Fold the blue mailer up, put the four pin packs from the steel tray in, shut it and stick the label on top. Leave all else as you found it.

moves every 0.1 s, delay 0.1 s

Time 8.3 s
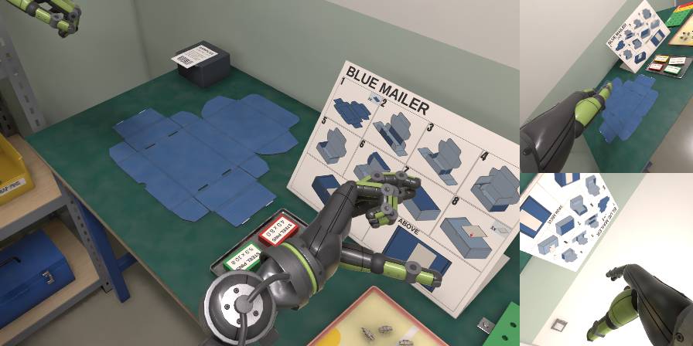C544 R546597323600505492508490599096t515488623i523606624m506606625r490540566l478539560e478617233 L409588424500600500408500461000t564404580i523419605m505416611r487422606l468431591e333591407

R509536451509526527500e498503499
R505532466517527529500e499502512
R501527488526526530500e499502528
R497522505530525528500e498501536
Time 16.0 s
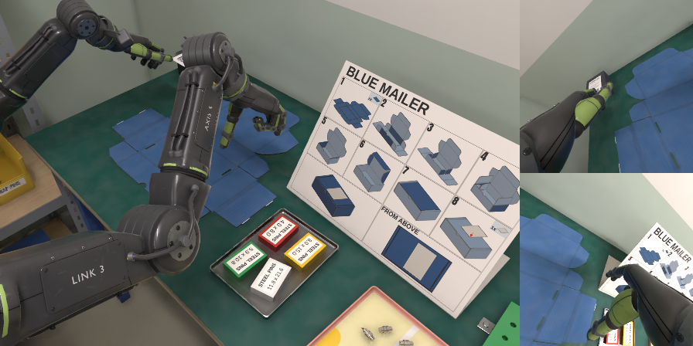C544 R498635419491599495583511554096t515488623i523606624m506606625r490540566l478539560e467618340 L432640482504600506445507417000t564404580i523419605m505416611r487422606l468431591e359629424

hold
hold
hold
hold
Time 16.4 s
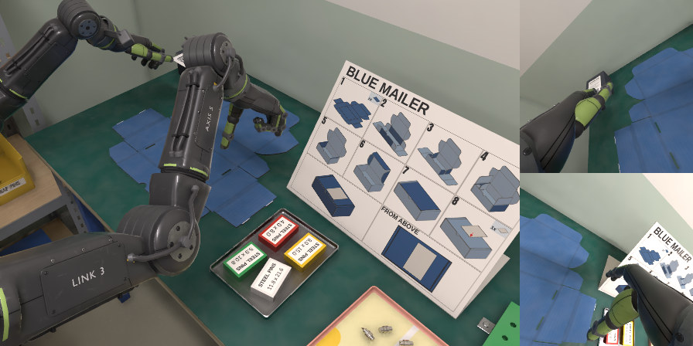C544 R498635419491599494583511554096t515488623i523606624m506606625r490540566l478539560e467618340 L431640483504600506445507417000t564404580i523419605m505416611r487422606l468431591e359629424

hold
hold
R503507502t500505501i500495501m500495500e503497499 L503507502
R506517505t500510501i500489501m500489500e505497498 L506517506
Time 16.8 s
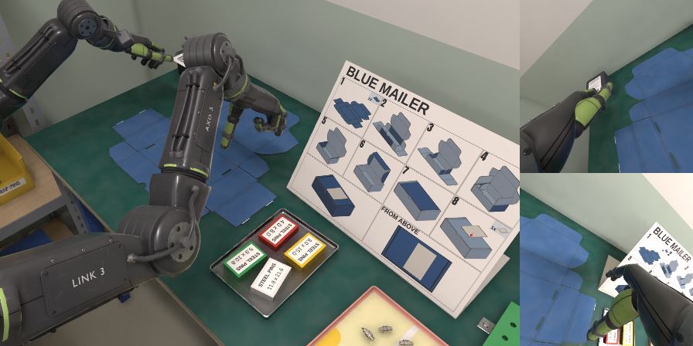C544 R498635419491599495583511554096t515488623i523606624m506606625r490540566l478539560e467618340 L432640482504600506445507417000t564404580i523419605m505416611r487422606l468431591e359629424

R507528506t500513501i500487501m500488500e502502497 L507528506
R506536505t500511500i501491500m500488500 L506535505
R504540503t500512500i501489500m500488500 L504538503
R502538503t500513500i500489500m500488500 L503538502
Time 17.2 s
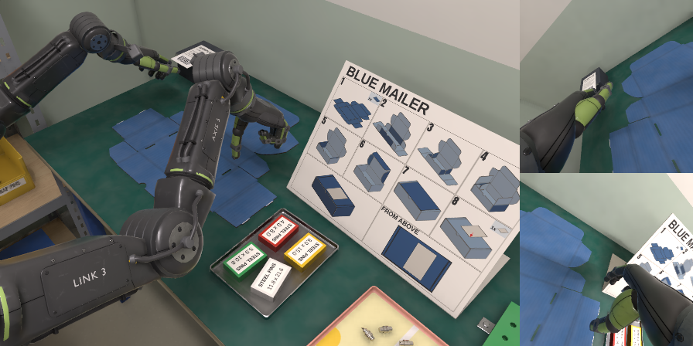C544 R501649422491599494583511554073t515503624i524591626m506591625r490540566l478539560e467620339 L434654486504600506444507417000t564404580i523419605m505416611r487422606l468431591e359632421

R501531502t500512500i500489500m500489500e498505498 L502530501
R501521501t500504500i500496500m500495500e502500496 L502521500
R502510499t500503500i500496500m500496500 L501509500
R501502498501500500500l501500499
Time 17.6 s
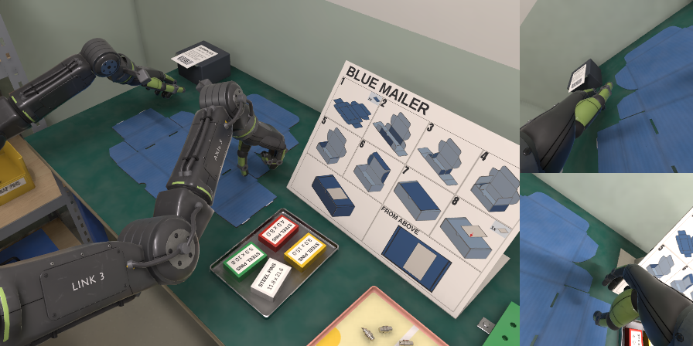C544 R501660424491599494583511554050t515515624i524579626m506579625r490540566l478539560e467622338 L435665487504600506444507417000t564404580i523419605m505416611r487422606l468431591e360635419

Rt500511499i499493499m500494499r500500498l501500498
Rt500503500i500497500m500498500r500500499l501500500
Rt500499500i500501500m501501500r500500501l500500501
Rr500500501l500500501
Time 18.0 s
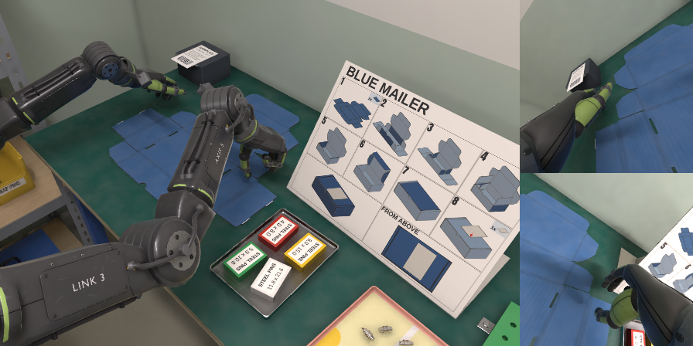C544 R502661423491599495583511554038t515521624i523574625m506575625r490540565l479539559e467622338 L435666487504600506444507417000t564404580i523419605m505416611r487422606l468431591e360635419

Rt500497500m500502500
Re492503505
Re487505507
Re487505507
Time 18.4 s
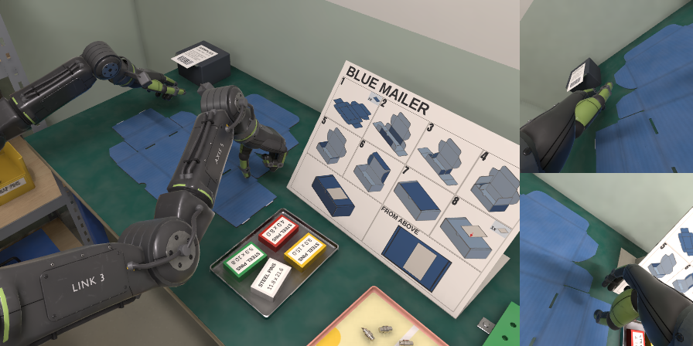C544 R502661424491599495583510554046t515517624i524577625m506577625r490540566l479539560e466623338 L435666487504600506445507417000t564404580i523419605m505416611r487422606l468431591e360635419

hold
L500499498
hold
hold
hold
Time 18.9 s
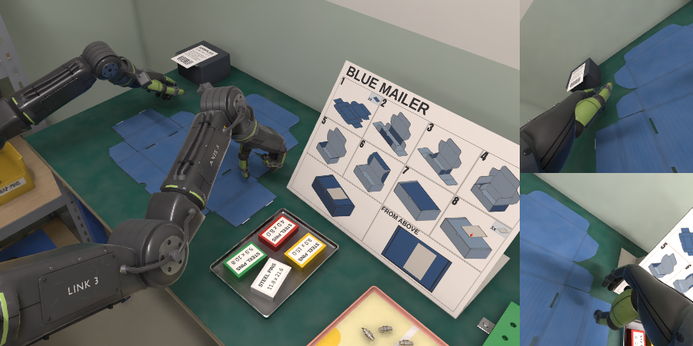C544 R502661424491599495583511554046t515516624i524577625m506578625r490540566l479539560e462624340 L435666487504600506445507417000t564404580i523419605m505416611r487422606l468431591e360635419

R498514498e501502498 L498514497
R496528497e503504495 L496527496
R496527495e503505494 L496526495
R496514494e503505494 L496514495
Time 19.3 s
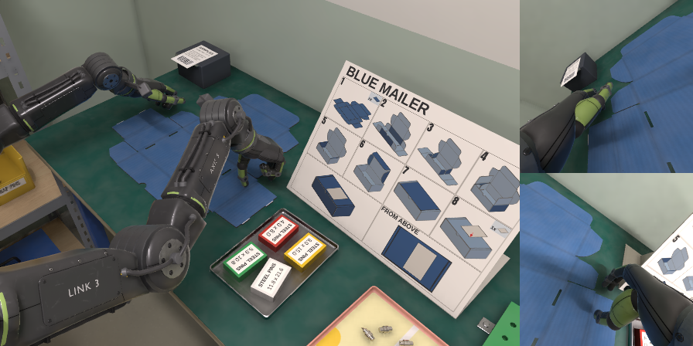C544 R500669423491599495583511554046t515516624i524577625m506578625r490540566l479539560e463626338 L434674486504600506445507417000t564404580i523419605m505416611r487422606l468431591e359637418

R491506489500500500500e502510490 L491506490
R484504483 L485501484500499500500
R478504475 L477500476
R473504469 L472500471500499501500
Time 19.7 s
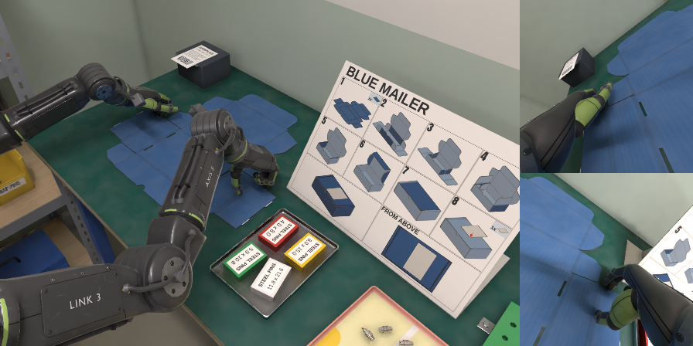C544 R496670419492600496583509554048t515516624i524580625m506578625r490540566l479539560e464630333 L430676481504600506445508417000t564404580i523419605m505415611r487422606l468431591e354640415

R470504467i500496500m500499500 L469500468
R469504467498499501500i500496500 L469499467
R469504467i500495500e497518474 L469499467499499500500m501501500
R469504467498499502500i499495500m500498500e505511473 L469499467
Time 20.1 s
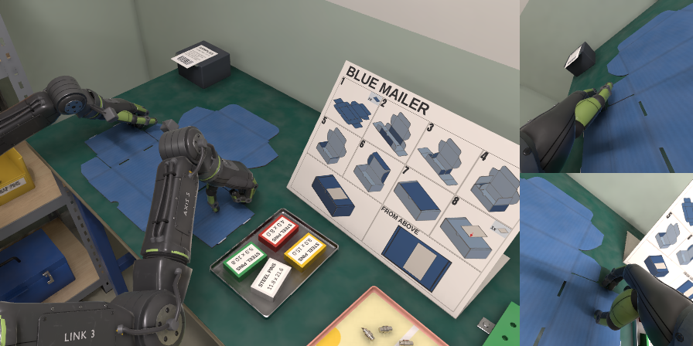C544 R484670406493600496583508555047t515516624i524579625m506578625r490540566l479539560e462641322 L417676468504600507446508416000t564404580i523419605m505415611r487422606l468431591e339647408

R470504468e511505473 L469499468
R470504467498499502500e508505475 L470499468500499501500m500501500
R469504467e500509477 L470499469
R469504468 L471500470m499501500
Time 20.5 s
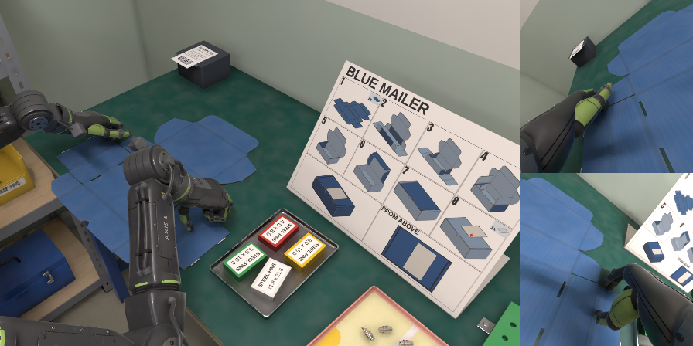C544 R472670394492600497583508556046t515516624i524578626m506577625r490540566l479539560e465645310 L403676454504600507447508416000t564404580i523419605m505416611r487422606l468431591e323649400

R475504474i500495499 L476500475
R484503482498499502500 L484499483499499500500
R496501495 L497496496
R506495504i500499500m501500501 L508492507
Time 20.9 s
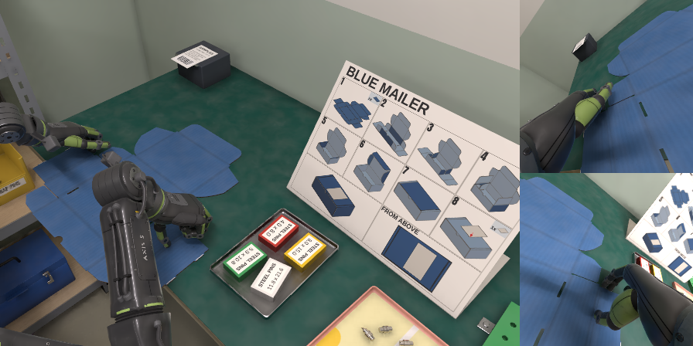C544 R463671385492600496582509556044t515516624i524574625m506577625r490540566l479539560e463648303 L394676445504600507448508415000t564404580i523419605m505416611r487422606l468431591e312649393

R507482505i500503501 L516481515
R502472502500500500500t500496500i500508500m500505500 L522472519500501501500m500499500
R492477498501500497500i500507500 L533476519500503501500
R483488495503501495500t500495500i500506500m499505500 L544486517499506501500
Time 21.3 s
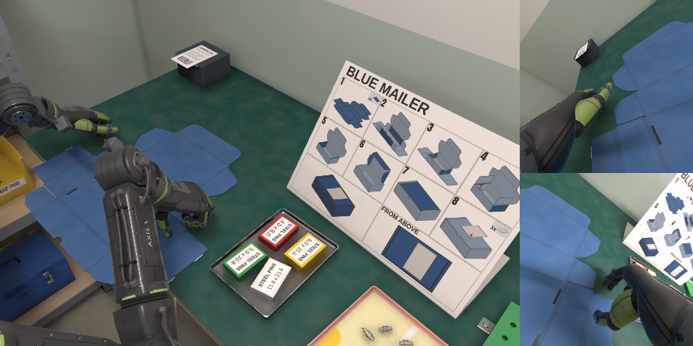C544 R464663387492600495582510556049t515514624i524579625m507579625r490540566l479539560e464646307 L402668453503600506447507416000t564404580i523419605m505416611r487422606l468431591e320648400

R479494494504501494500t500495500i500505500m500505500 L551492515499507500500
R479496495504501493500t500495500i500505500m500505500 L553493515500507500500
R479497495504501493500t500494500i500506500m500506500 L553494513500507500500
R479497496504501494500 L553494512500507500500
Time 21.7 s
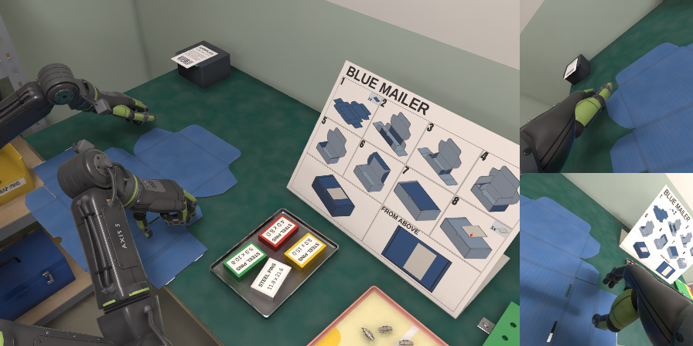C544 R456661385501600501583498555062t515508624i524586625m506585625r490540566l479539560e461648307 L424665460502600504439505421000t564404580i523419605m505416611r487422606l468431591e340646410

R479498496504501494500t500493500i500506500m500507500e494503502 L553496509500507500500
R479498496505501493500t500495500m500505500 L554497506500507500500
R479499496505501493500t500492500i500507500m500507500 L554500503500507500500
R478500496504500494500t500495500 L554503502500507500500
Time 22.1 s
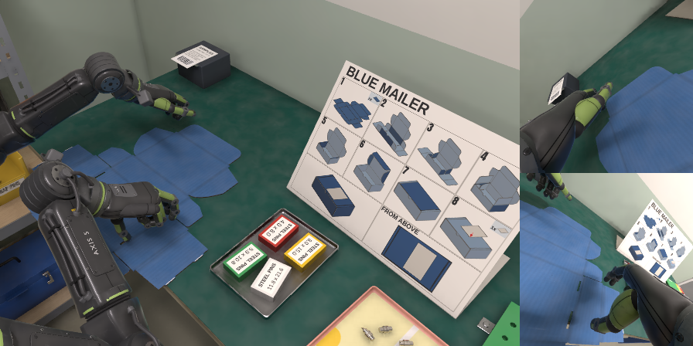C544 R447660384511599508583486554076t515501624i524592625m506593625r490540566l479539560e458650308 L447664464501600503431503428000t564404580i523419605m505416611r487422606l468431591e361639414

R478501497504500494500t500493500i500507500m500507500 L554506498499506500500
R479502497504501494500i500505500e483508502 L554508494500506500500
R479503497504501494500t500493499i500504500m500507500e480509500 L551511488500507500500
R480504497504501493500i500504500m500506500e481508499 L547514484500507500500
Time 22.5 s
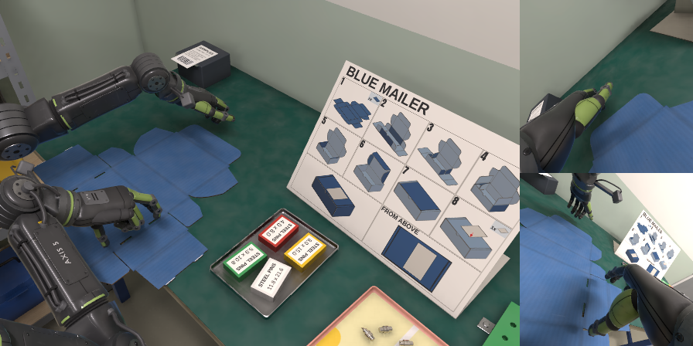C544 R438661383520597513582476552092t515493624i524601625m506600626r490540566l479539560e452652309 L470667463500600501424501435000t564404580i523419605m505416611r487422606l468431591e382628413

R484504498503501495500t500496499i500505499m500505500e485506498 L536513483500505500500
R489505499502500497500e488505497 L523511486500504499500e522479492
R494506500501500498500e490505494 L510507492e509489498
R497509499e492505492 L502502498501500499500
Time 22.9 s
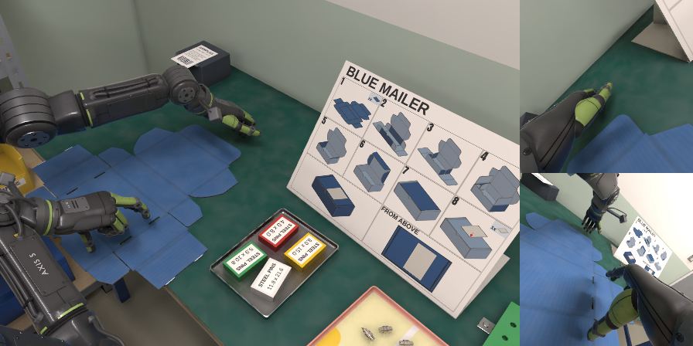C544 R433663383527595517581468550096t515488623i524606624m506606626r490540566l479539560e445655308 L484672457499600500419500441000t564404580i523419605m505416611r487422606l468431591e396617409

R499510499e493505491 L499500499
R500511499e493505490
R500510499e493504490
R500510499t501500500e494504491
